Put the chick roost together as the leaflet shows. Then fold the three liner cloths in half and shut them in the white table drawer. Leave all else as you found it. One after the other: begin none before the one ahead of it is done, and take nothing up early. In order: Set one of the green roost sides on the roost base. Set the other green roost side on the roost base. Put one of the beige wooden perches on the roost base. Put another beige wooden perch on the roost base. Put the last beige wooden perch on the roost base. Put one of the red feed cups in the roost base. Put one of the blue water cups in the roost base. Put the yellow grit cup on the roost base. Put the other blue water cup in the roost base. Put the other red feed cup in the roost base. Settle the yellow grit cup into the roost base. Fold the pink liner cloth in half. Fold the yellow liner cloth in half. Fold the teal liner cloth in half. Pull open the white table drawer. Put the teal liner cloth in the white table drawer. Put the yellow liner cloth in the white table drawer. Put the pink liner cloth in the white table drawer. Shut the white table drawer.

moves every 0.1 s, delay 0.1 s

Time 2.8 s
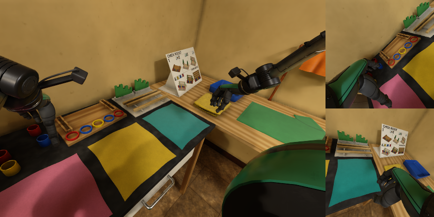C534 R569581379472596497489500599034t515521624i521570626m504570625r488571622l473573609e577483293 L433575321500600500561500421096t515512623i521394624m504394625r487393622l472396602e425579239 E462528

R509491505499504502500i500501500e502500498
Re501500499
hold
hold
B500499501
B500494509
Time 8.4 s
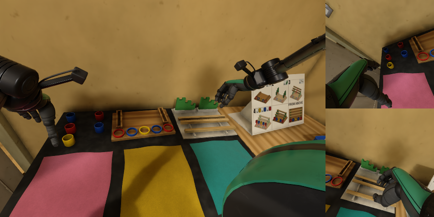C534 R572578381469595498495500600031t515524624i521570625m504570625r488570622l473573609e578483292 L433575321500600500561500421096t515512623i521394624m504394625r487393622l472396602e425579239 E462528

B500496505
B500496506
B500496506
B500496506
B500495507
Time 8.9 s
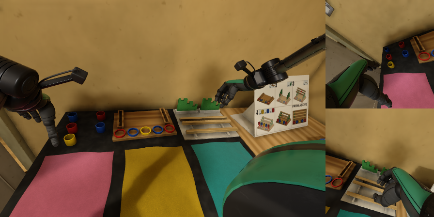C534 R572578381469595498495500600031t515524624i521570625m504570625r488570622l473573609e578483292 L433575321500600500561500421096t515512623i521394624m504394625r487393622l472396602e425579239 E462528

B500495507
B500495507
B500495508
B501494508
B500501498
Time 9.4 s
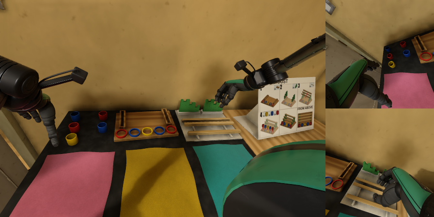C534 R572578381469595498495500600031t515524624i521570625m504570625r488570622l473573609e579483292 L433574321500600500561500421096t515512623i521394624m504394625r487393622l472396602e425579239 E462528

B502509486
B504513480
hold
hold
hold
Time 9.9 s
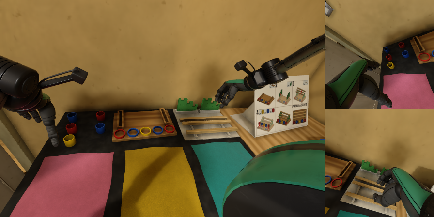C534 R573578381469595498495500600031t515524624i521570625m504570625r488570622l473573609e579483292 L433575321500600500561500421096t515512623i521394624m504394625r487393622l472396602e426579239 E462528

hold
hold
hold
hold
hold
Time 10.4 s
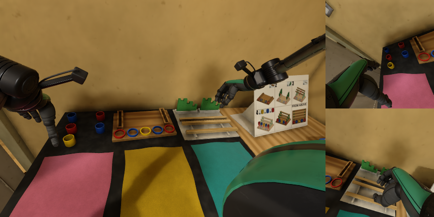C534 R572578381469595498495500600031t515524624i521570625m504570625r488570622l473573609e579483292 L433575321500600500561500421096t515512623i521394624m504394625r487393622l472396602e425579239 E462528

hold
hold
hold
hold
hold
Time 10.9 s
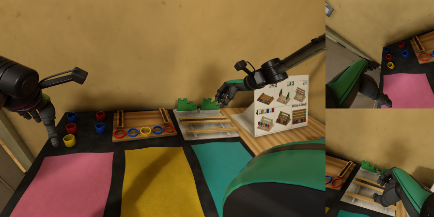C534 R572578381469595498495500600031t515524624i521570625m504570625r488570622l473573609e578483292 L433575321500600500561500421096t515512623i521394624m504394625r487393622l472396602e425579239 E462528

hold
hold
B500501498
B500503495
B500505493
B500506493
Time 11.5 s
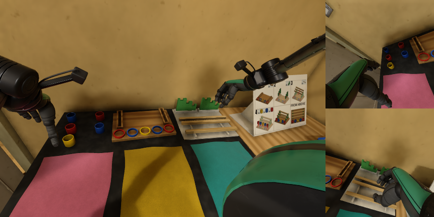C534 R572578381469595498495500600031t515524624i521570625m504570625r488570622l473573609e578483292 L433575321500600500561500421096t515512623i521394624m504394625r487393622l472396602e425579239 E462528

B500500500
R500499501501500500500
R502500509503500500500
R505499517507501500500
R503494524512501499500e520512500
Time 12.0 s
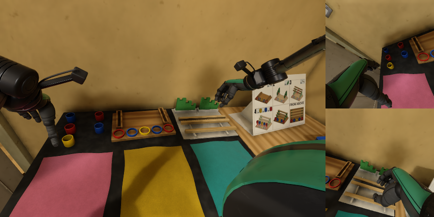C534 R572578383469595501495497600031t515524624i521570625m504570625r488570622l473573609e579483292 L433575321500600500561500421096t515512623i521394624m504394625r487393622l472396602e424579239 E462528

R505492531516503499500e526518500
R509493537517505498500e532525501
R511495540517507497500e536533501
R512498540514509496500
R509503535509510496500e535547505
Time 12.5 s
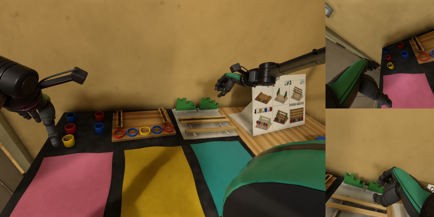C534 R577575402474592529502471596031t515524624i521570625m504570625r488570622l473573609e593493293 L433574321500600500561500421096t515512623i521394624m504394625r487393622l472396602e425579239 E462528

R504507530504510496500e531552508
R496513523498507498500e525555510
R486517517493503499500e516556514
R473518510489498501500e507552516
R463517503487493502500e499546518
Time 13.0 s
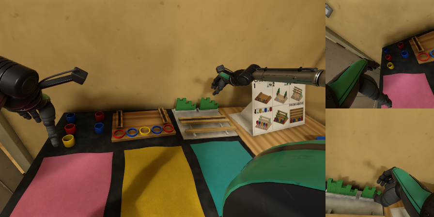C534 R575581414481594529511472596031t515524624i521570625m504570625r488570622l473573609e605518298 L433575321500600500561500421096t515512623i521394624m504394625r487393622l472396602e425579239 E462528

R457513498487488503500e494540517
R455508494489485504500
R458503492491485505500
R465499492493487504500
R475499494495490503500
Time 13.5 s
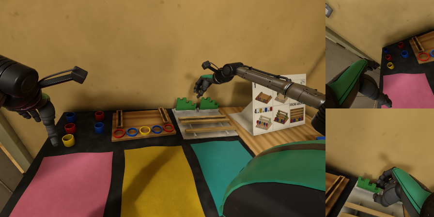C534 R553586411471596505490492599031t515524624i521570625m504570625r488570622l473573609e603537306 L433574321500600500561500421096t515512623i521394624m504394625r487393622l472396602e425579239 E462528

R487499497498494502500
hold
hold
hold
R498502504t500502500i500499500m500499500r500498500l500498500
R496505510t500507498i500496499m500498499
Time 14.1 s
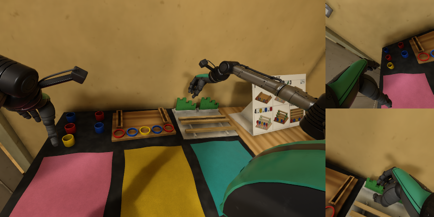C534 R548585410469595500483495598031t515524624i521570625m504570625r488570622l473573609e601541308 L433574321500600500561500421096t515512623i521394624m504394625r487393622l472396602e425579239 E462528

R494508516t500503500i500498500m500499500
R493510520500501500500t500507498i500496499m500498499e479520516
R492513521t500499500i500500501m500500501e476518517
R493515519t500497500i500501500
R495515513t500495501
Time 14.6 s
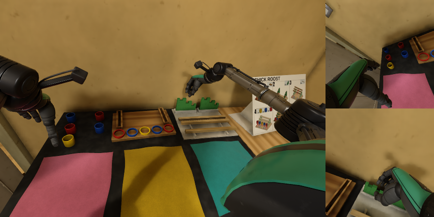C534 R545590418468595499484495599022t515530623i521566625m504568625r488569622l473571609e592551315 L433575321500600500561500421096t515512623i521394624m504394625r487393622l472396602e425579239 E462528

R498512507i500501500
R500507503
hold
hold
hold
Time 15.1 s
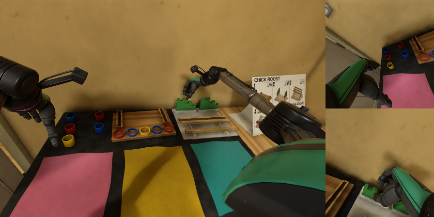C534 R544595422469595500484495599028t515526624i521568625m504568626r488568622l473571609e587554317 L433575321500600500561500421096t515512623i521394624m504394625r487393622l472396602e425579239 E462528

hold
R500502500
R500504500
R500505499
R500505500
R500506500
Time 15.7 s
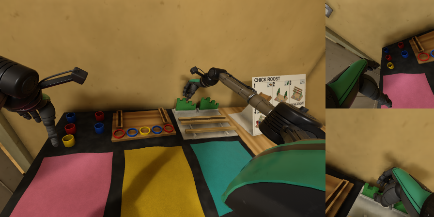C534 R544597422469595500484495599028t515526624i521568625m504568626r488568622l473571609e587555317 L433575321500600500561500421096t515512623i521394624m504394625r487393622l472396602e425579239 E462528

R500506500
R500506500
R500505500
R500505500
R500505500
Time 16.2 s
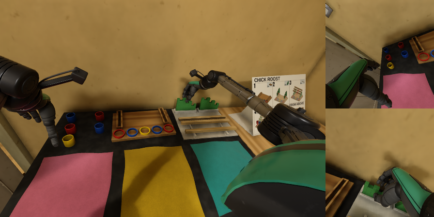C534 R544600422469595500484495599028t515526624i521568625m504568626r488568622l473571609e587556317 L433575321500600500561500421096t515512623i521394624m504394625r487393622l472396602e425579239 E462528

R499506500
R499506500
R500506500
R501506500
R501506500
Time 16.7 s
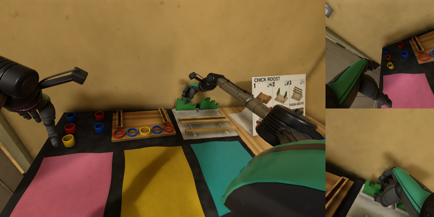C534 R544603422469595500484495599028t515526624i521568625m504568626r488568622l473571609e586557317 L433575321500600500561500421096t515512623i521394624m504394625r487393622l472396602e425579239 E462528

R500505500
R500505500
R500505500
R500506500
R500506500
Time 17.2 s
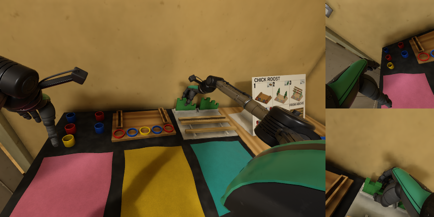C534 R544606423469595500484495599028t515526624i521568625m504568626r488568622l473571609e585558317 L433575321500600500561500421096t515512623i521394624m504394625r487393622l472396602e425579239 E462528

R500506500
R500505500
R500505500
R500506500
R500505500
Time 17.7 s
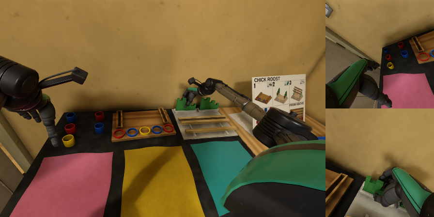C534 R544610423469595500484495599028t515526624i521568625m504568626r488568622l473571609e585559318 L433575321500600500561500421096t515512623i521394624m504394625r487393622l472396602e425579239 E462528

hold
R500500499
hold
hold
hold
R500500502i500499500m500498499r500499500l500499500
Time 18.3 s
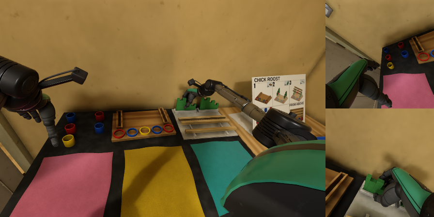C534 R544611423469595500484495599028t515526624i521568625m504568626r488568622l473571609e584560317 L433575321500600500561500421096t515512623i521394624m504394625r487393622l472396602e425579239 E462528

R500500503t500504500i500495500m500494499r500495500l500495500
R500500503i500495500r500495500
R500500501500500499500i500495500m500495500r500495500l500495500
Rt500503500i500495500m500496500r500495500l500495500
Rt500503500i500495500m500496500r500495500l500495500
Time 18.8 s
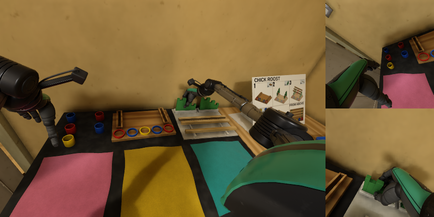C534 R544611424469595500484495599018t515529624i521562626m504562625r488563622l472565609e583560318 L433575321500600500561500421096t515512623i521394624m504394625r487393622l472396602e425579239 E462528

Rt500503500i500494500m500495500r500495500l500494500
Rt500504500i500494500m500496500r500495500l500494500
Rt500504500i500494499m500495500r500495500l500494500
Rt500499500i500498499m500495500r500494500l500494500
Rt500506499i500496499m500499500r500498499l500495500
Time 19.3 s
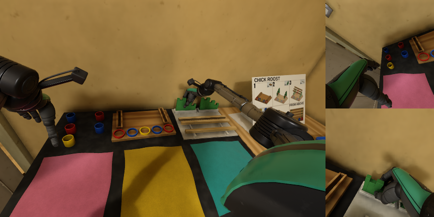C534 R544611424469595500484495599009t515531625i521555626m504556625r487555622l472556610e583560318 L433575321500600500561500421096t515512623i521394624m504394625r487393622l472396602e425579239 E462528

Rt501518494i499491497m500498498r500497499
Rt503529489i499487495m500496497r500496498
Rt503531486i499485493m500494496r501496498l502498499
Rt503531487i499484493m501493497r501495498l502497499
Rt503530487
hold
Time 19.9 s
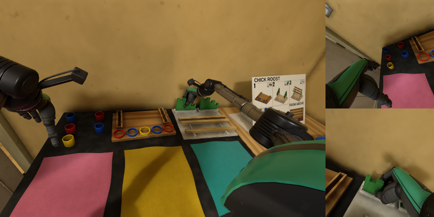C534 R544611424469595500484495599006t516533624i523554625m504555625r487555622l471552609e583560318 L433575321500600500561500421096t515512623i521394624m504394625r487393622l472396602e425579239 E462528

hold
R500497500
R500494500
R500489500
R500486500
R500484500l503498499
R500484499
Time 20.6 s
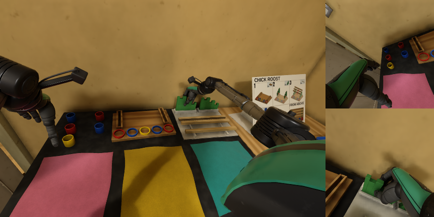C534 R544608424469595500484495599006t516533624i523554626m505555625r487555622l471551609e584559318 L433575321500600500561500421096t515512623i521394624m504394625r487393622l472396602e425579239 E462528

R501487499i497482492
R501491500
R500495500
hold
hold
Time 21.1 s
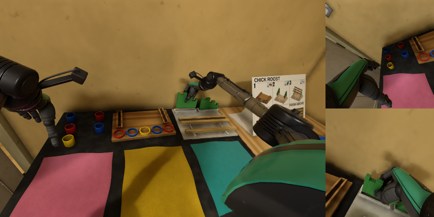C534 R544602424469595500484495599006t517533624i525554626m505554625r487554622l473550609e584557318 L433575321500600500561500421096t515512623i521394624m504394625r487393622l472396602e425579239 E462528

R501491495
R501483491500501500500
R498482488500505500500
R493488488499510500500t500530488i495482492r501495498l502500500
R489493489499515500500
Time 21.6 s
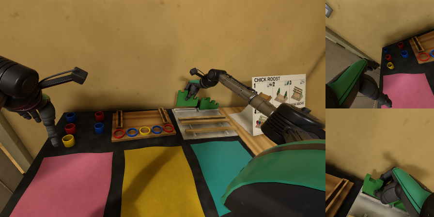C534 R544597421470595501487495599006t517533624i525554626m505554625r487554622l473550609e589554316 L433575321500600500561500421096t515512623i521394624m504394625r487393622l472396602e425579239 E462528

R488497491500517500500
R488499492500518500500r500499499l499500500
R488499492500518501500
R487499492500518501500
R488499492500518500500
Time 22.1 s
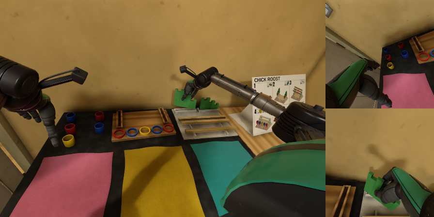C534 R538596416471595509516495599006t516535624i516556626m505554625r488551620l473550609e593552314 L433575321500600500561500421096t515512623i521394624m504394625r487393622l472396602e425579239 E462528

R488499493499518500500
R488499493499518500500e489505507
R487499493500518500500t500528487i503479491m500493496r500500501
R487499493500518500500
R487499492500518500500
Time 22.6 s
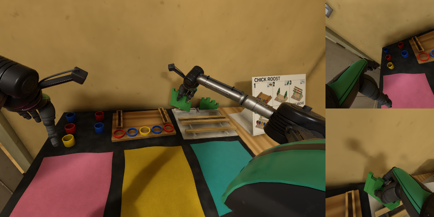C534 R532595413475595518546495588006t516535624i518556626m504554625r488552621l473550609e588554316 L433574321500600500561500421096t515512623i521394624m504394625r487393622l472396602e425579239 E462528

R487499492500517500500i497481492m500493497r501496498
R486498492500517500500
R486499493499518500500i497483492m500494497l502498499
R487499493499518499500
R487499493500518499500i499481491r500498499
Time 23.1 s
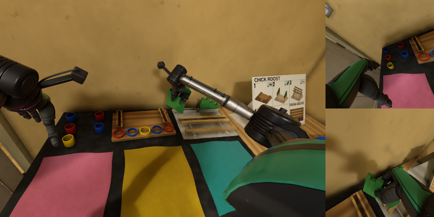C534 R526595409481595525572496569006t516534624i521555626m504554625r488553622l472551609e578559321 L433574321500600500561500421096t515512623i521394624m504394625r487393622l472396602e425579239 E462528

R487498493500518500500
R487499493500518500500
R487500494500517500500
R486502495500516500500l503499500
R485508498500514499500
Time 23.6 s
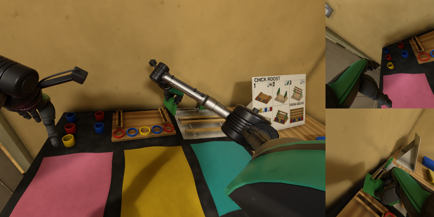C534 R519594406490595530590496543006t516533624i523554626m504554624r488553622l472550609e564563324 L433574321500600500561500421096t515512623i521394624m504394625r487393622l472396602e425579239 E462528

R485513502500512499500
R488513503500509500500
R491510502500507500500
R496505501
hold
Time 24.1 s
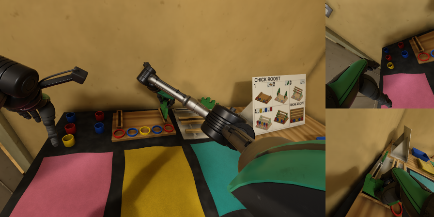C534 R513600407497595530597495525006t516533624i523554626m504554625r488553622l473551609e550564326 L433574321500600500561500421096t515512623i521394624m504394625r487393622l472396602e425579239 E462528

hold
hold
R500501500
R500502499500499500500
R501503499500498500500
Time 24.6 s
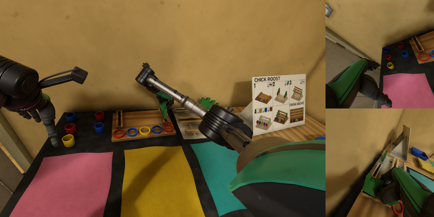C534 R513601407497595531597495524006t516533624i523554626m504554624r488553622l473551609e549565326 L433574321500600500561500421096t515512623i521394624m504394625r487393622l472396602e425579239 E462528

R501503499501497499500
R502503500501497499500i497481492m501495498l504498499
R501504500500497500500
R501503499500497500500
R500502499i504481492l499501500
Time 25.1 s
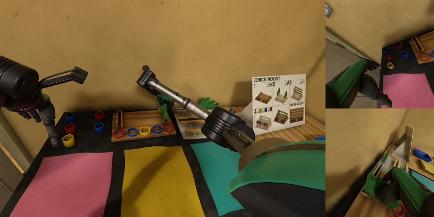C534 R513603407496595531596494529006t514534624i516556626m504554625r488552621l476550609e551566325 L433574321500600500561500421096t515512623i521394624m504394625r487393622l472396602e425579239 E462528

hold
hold
Rt501529488i498481491l499499499
hold
hold
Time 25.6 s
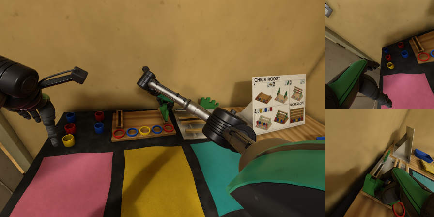C534 R513603407496595531595494530006t516532624i525553626m504554625r488554622l474552609e552566325 L433574321500600500561500421096t515512623i521394624m504394625r487393622l472396602e425579239 E462528

hold
hold
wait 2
R501498500t501528489m500496498l503499499
R501498500499501501500t501526490i493486493m500497498
R501498500499502503500t501524491m500498499e501496501
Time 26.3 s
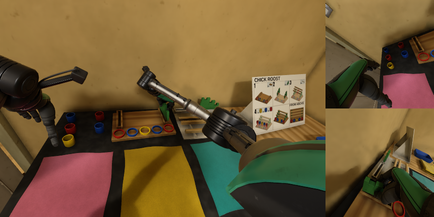C534 R514603407496595531595494530006t515531625i527551625m504554625r488554622l473552609e552566325 L433574321500600500561500421096t515512623i521394624m504394625r487393622l472396602e425579239 E462528

R501499500498503504500t501523492i493487494l502500500
R502499500498504504500t501522492i494488494r500497499l502501500
R502499499498504503500t501521493i496489495
R501499499498503503500i500489496l498502500
R501499500498503503500i501489496
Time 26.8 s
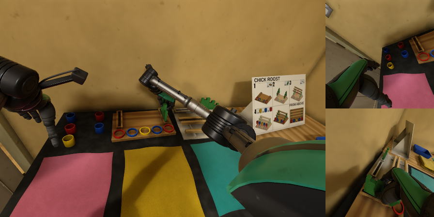C534 R514603407492596529597501524007t513532624i519554626m504554625r487553622l475553608e552565325 L433575321500600500561500421096t515512623i521394624m504394625r487393622l472396602e425579239 E462528

R501499500498503503500t503519494
R501499500499502502500i500487495
hold
hold
hold
R500499500501499499500
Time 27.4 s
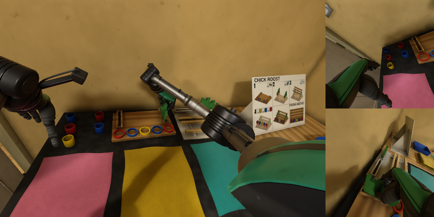C534 R514603407490596527598505521007t514533624i521555626m504555625r487553622l472555609e551565326 L433575321500600500561500421096t515512623i521394624m504394625r487393622l472396602e425579239 E462528

R499499500502498498500
R499499499503497497500
R499499499503497497500
R499499500503497498500
R499500500503497498500t504518494
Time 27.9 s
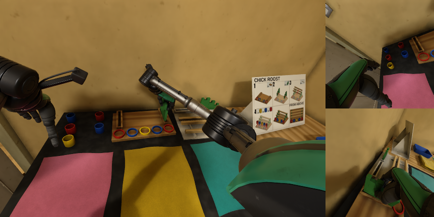C534 R514602407492595530597500525007t514533624i521555626m504555625r487553622l472555609e552565325 L433575321500600500561500421096t515512623i521394624m504394625r487393622l472396602e425579239 E462528

R500500500503497497500
R499499500503496497500
R499499500502497497500
R499499499502497498500
R499499499502498498500
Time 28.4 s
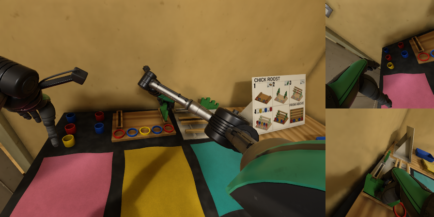C534 R513602407495594534595494530007t515533624i521555626m504555625r487553622l472555609e554566325 L433575321500600500561500421096t515512623i521394624m504394625r487393622l472396602e425579239 E462528

hold
hold
hold
R500501500
R500501500499499500500
R500502499
